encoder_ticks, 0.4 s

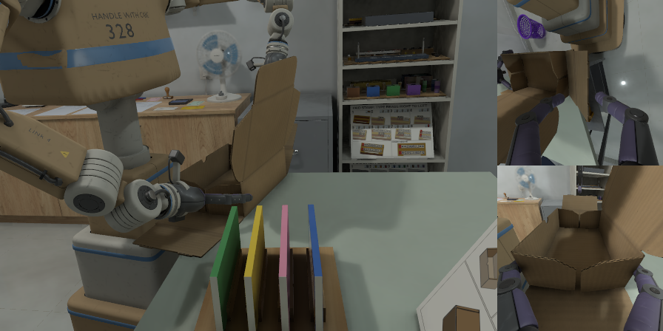R joints 37 53 -81 87 -16 38 120, 322 -149 841, 10 95 -31, 100 -10 0, 126, tips 0 -88 136, 0 83 140. L joints 98 49 -110 114 -53 11 62, 347 194 941, -4 -43 -90, 7 90 -43, 48, tips 0 32 146, 0 -32 146. Torso joints 540. Base. Camera 683 -842 1169, -35 88 -33, 94 34 -7
2464,2649,1121,3033,1862,2481,3416,126,0,-88,136,0,83,140,3166,2602,796,3346,1451,2177,2750,48,0,32,146,0,-32,146,540,0,0,2048

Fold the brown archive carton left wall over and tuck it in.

2466,2652,1119,3018,1858,2499,3411,126,0,-72,144,0,51,149,3043,2714,764,3219,1570,2290,2513,48,0,33,146,0,-32,147,540,0,0,2048
